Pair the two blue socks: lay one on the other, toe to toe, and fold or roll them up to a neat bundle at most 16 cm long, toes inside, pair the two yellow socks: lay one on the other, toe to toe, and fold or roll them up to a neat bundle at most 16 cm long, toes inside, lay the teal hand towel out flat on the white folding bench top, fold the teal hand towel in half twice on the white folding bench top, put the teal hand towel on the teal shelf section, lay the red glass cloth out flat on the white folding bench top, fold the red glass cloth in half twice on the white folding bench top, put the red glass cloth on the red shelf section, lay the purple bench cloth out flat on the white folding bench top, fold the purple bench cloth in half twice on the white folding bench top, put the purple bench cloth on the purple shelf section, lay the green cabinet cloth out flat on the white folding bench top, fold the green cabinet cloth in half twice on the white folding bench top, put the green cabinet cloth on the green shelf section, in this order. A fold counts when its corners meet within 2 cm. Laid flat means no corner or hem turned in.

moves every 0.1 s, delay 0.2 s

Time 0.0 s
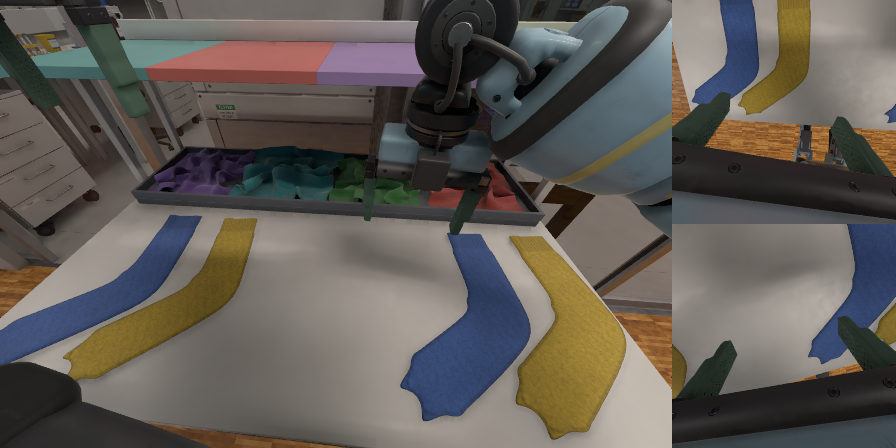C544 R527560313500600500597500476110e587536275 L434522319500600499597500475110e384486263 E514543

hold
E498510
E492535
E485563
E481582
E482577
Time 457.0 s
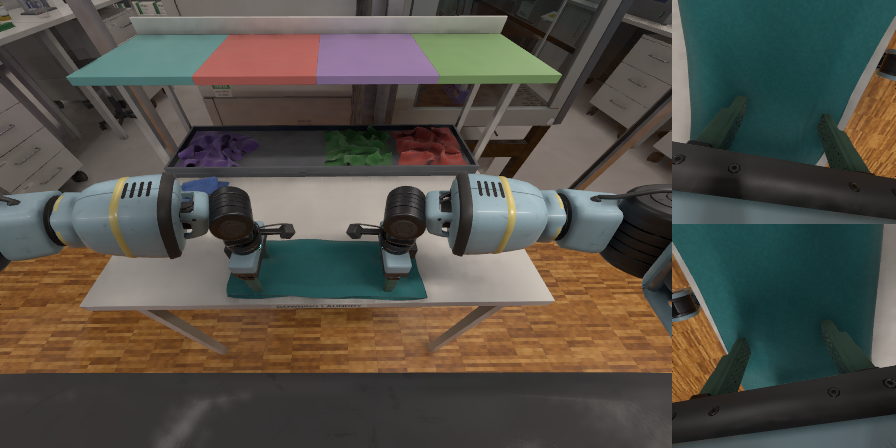C552 R530633317500600500500500600077e600559292 L456633317500600500500500400077e388554287 E500552

R500504501
R501505506500498500500 L499506500499498500500
R502506512500496500500 L499507500499496501500
R503507517500495500500 L500507500499494501500
R503507520500494499500 L501507501500493500500
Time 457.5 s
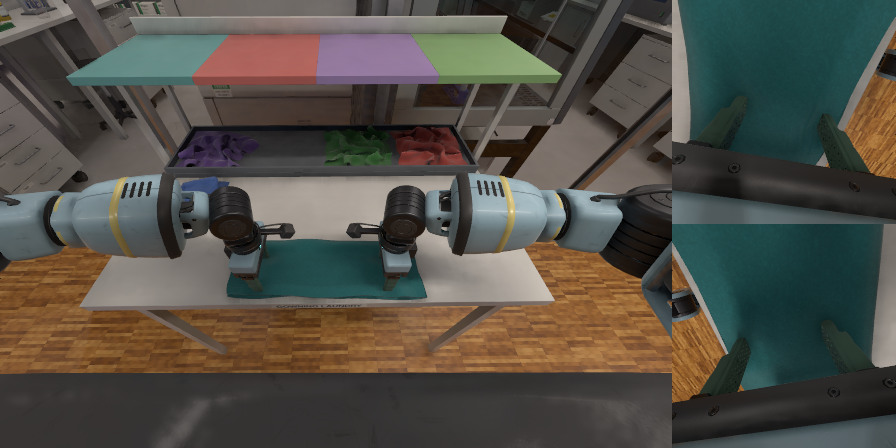C552 R530633318500600500499500600077e600559293 L456633318500600500500500400077e389554287 E500552

R503506521500494499500 L501507502500493500500
R503506522500493499500 L502507503500493500500
R503507523501493499500e491498505 L503507503499492500500
R503506524501493498500 L504507504500492500500
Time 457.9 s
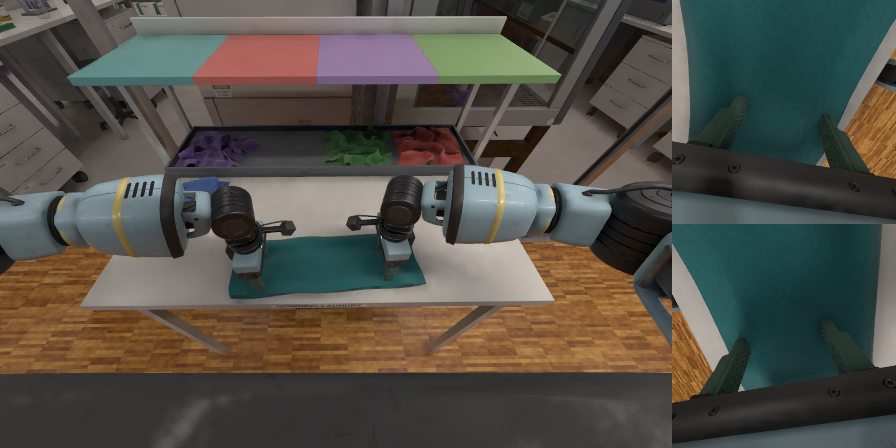C552 R530633325500600499491501600077e598559294 L457633318499600500509500400077e389555288 E500552

R503506524500492498500 L504507504500492499500e504501503
R503507526500491499500 L505507503500491499500
R502507526501491499500 L506507503500491499500
R502507526501491498500 L506507502500491500500
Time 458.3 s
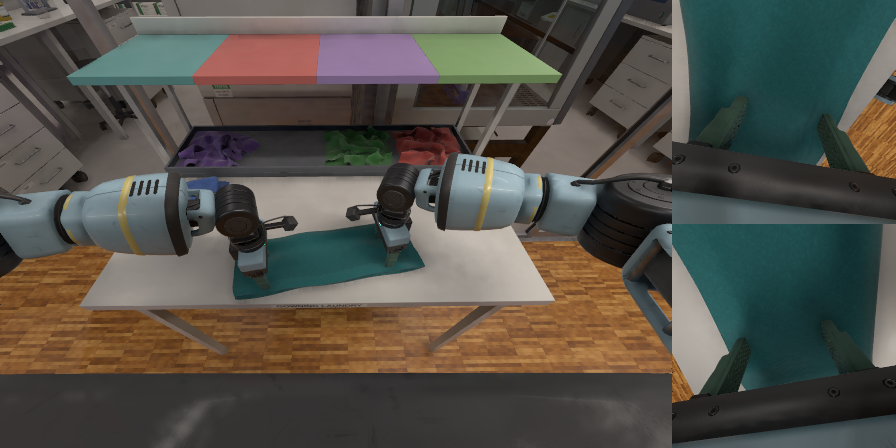C552 R531633334502600500480501598077e594557296 L458632319500600500520500402077e391555288 E500552

R501506526501491497500 L507507502500490500500
R501506527501490497500 L508507502500490499500
R501507527501490498500 L509507501500490499500
R500507526501490498500 L509507501500490499500
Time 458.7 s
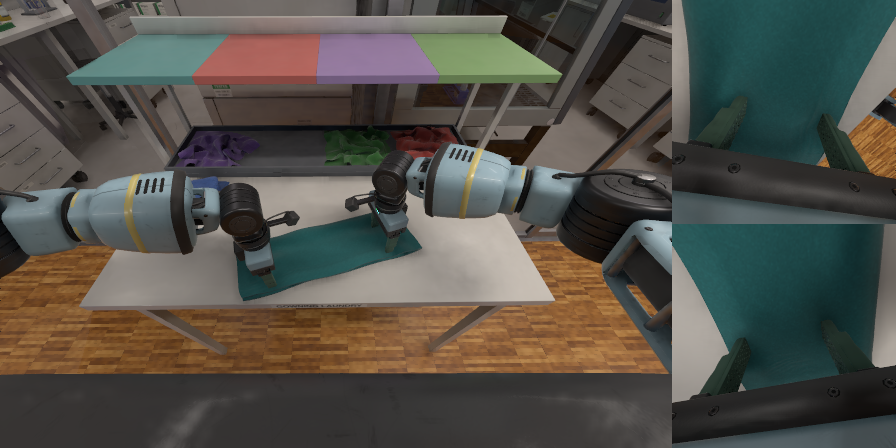C552 R531632344504600501467501594077e587557298 L460632320500600500533500406077e392555289 E500552

R499506526502490498500 L510507500500490499500
R499507526502489497500 L511507500500490499500
R498506525502489497500e475500503 L512507499500489499500
R498506524502489497500 L512507499500489499500
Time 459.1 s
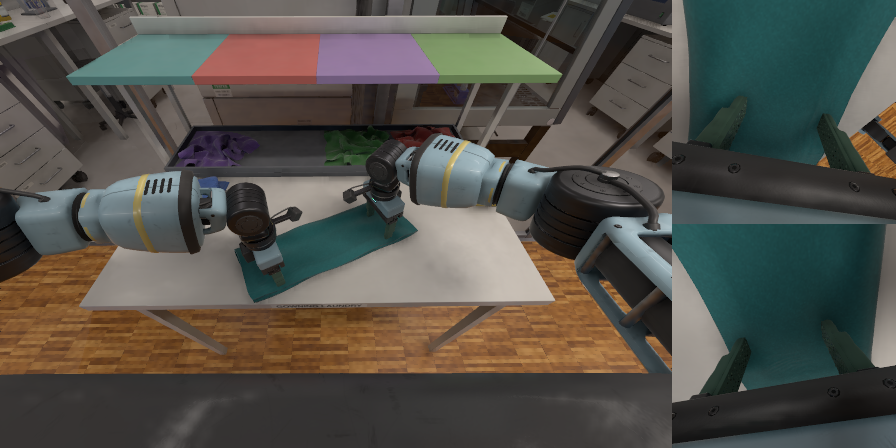C552 R530632354506600503454501589077e579558300 L464632320502600501547500411077e394557290 E500552

R497506524502489497500 L512508498501489499500
R496506522502489498500 L513508497501489499500
R496506521503489498500 L513508497500489499500
R495507521503489497500 L514508497500489499500
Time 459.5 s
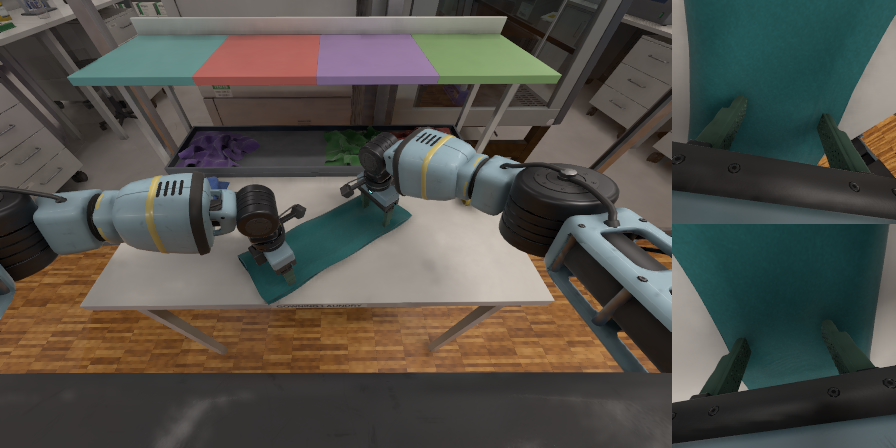C552 R529633364509599506440501580077e568558302 L469633320503600502560500420077e397558292 E500552

R494507517503489497500 L515508494500489499500
R494507512503488498500 L515507490501489499500
R493507508503488498500 L515507487501489499500
R492507505503489498500 L516507484500489499500
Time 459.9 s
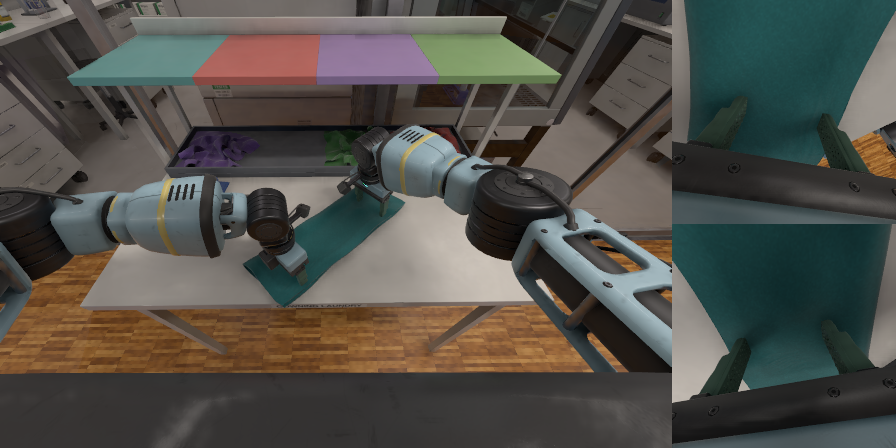C552 R526633372511599511428501570077e557560301 L474633319504600504572500431077e401560293 E500552

R491507504503489498500 L516507484500489499500e511506504
R491507503503489498500 L515507485500489500500
R490507503503488498500 L515507487501489500500
R491507504503489499500 L515507489501489499500
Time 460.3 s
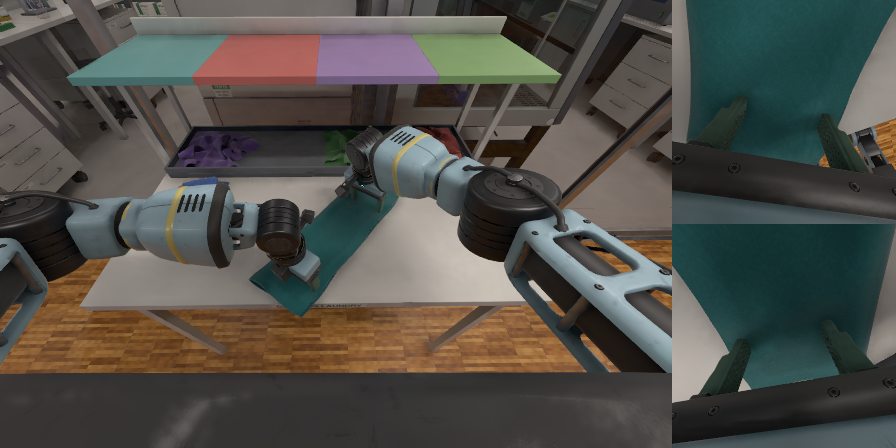C552 R523632374512598517418500557077e555560301 L481632313505600506582500443077e404562294 E500552

R490507504503489499500 L516507490500490499500
R490507504503489499500 L515507491500490500500
R490507505503490499500 L515507493501490500500
R491507505503490499500 L515507495501490500500
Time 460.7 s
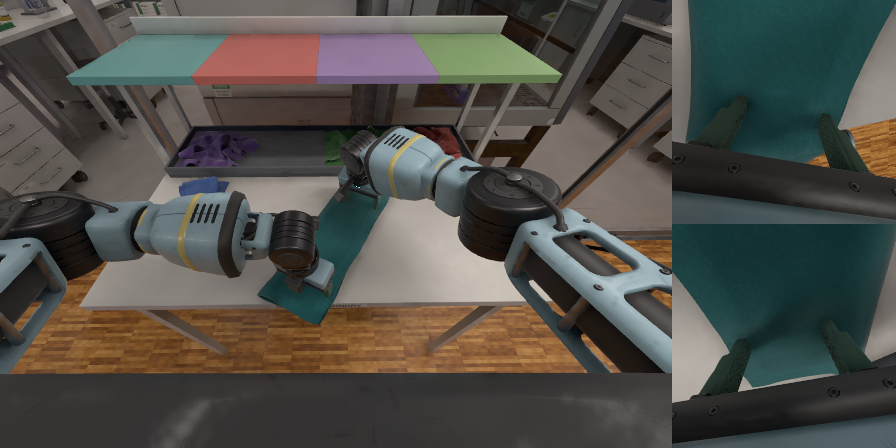C552 R520632376512596524410500544077e555560301 L487632309505599509590500457077e409564296 E500552

R491507505503490499500 L515507497501490500500
R490507505503490500500 L515507498501491499500
R490507505503491500500 L514507499500491500500
R490507505503491500500 L514507500500491500500
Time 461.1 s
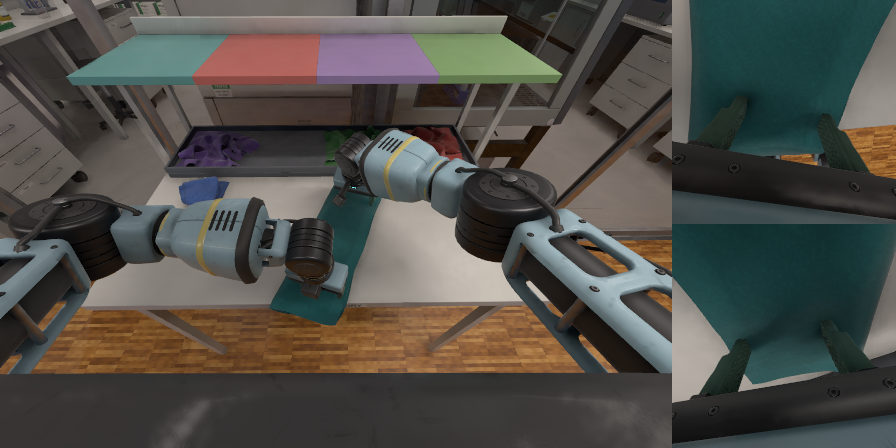C552 R516632378510595530405501530077e553560301 L493632307503599512595500470077e415566297 E500552

R491507505502491500500 L513507501501492500500e515504502
R491507506502491500500 L512507502501492500500e515503502
R491507506503492500500 L512507503501492500500
R492507506503493500500 L511507503501493500500
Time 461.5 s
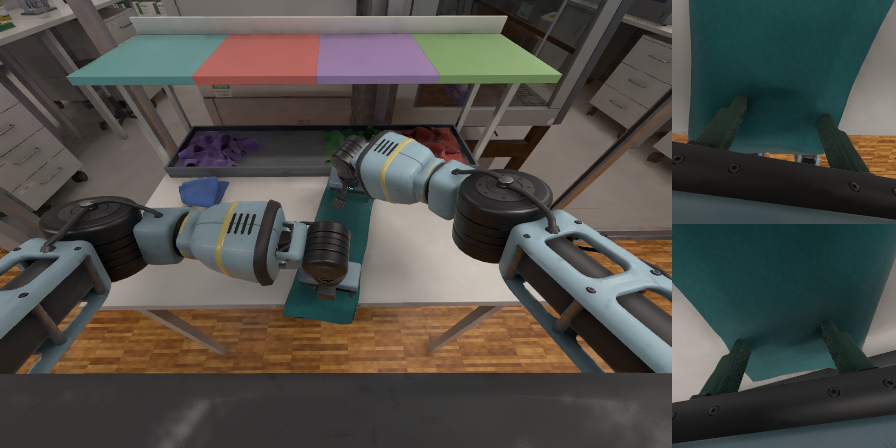C552 R512632380507593535402500518077e552560301 L499632307502599513598500482077e421568298 E500552

R492507505502493500500 L510507504501494500500
R492507505502493500500 L510508504501494500500
R493508504502494500500 L509508504500494500500
R494508503502495501500e497501499 L508507503500495500500
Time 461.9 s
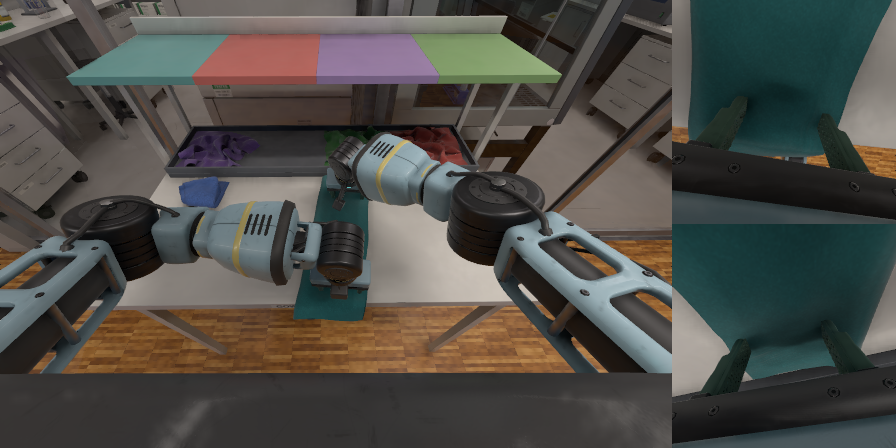C552 R509632382504592539400501507077e550561300 L503632308501599515600500492077e426569299 E500552

Re498500499 L505507502
L502508501500498500500
R499508500499499500500 L500507501500499500500
hold
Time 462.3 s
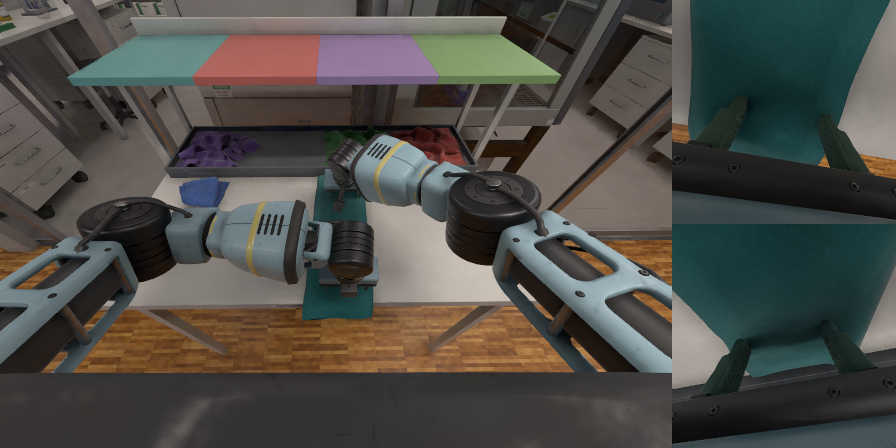C552 R507632383501590543400500501077e550561300 L506633309500599516600500499077e430570299 E500552

hold
R500503499499500501497 L499503500500500501497
R501498498499501501500 L499497500499501501500
R503491498499502501500 L498491500499502500500
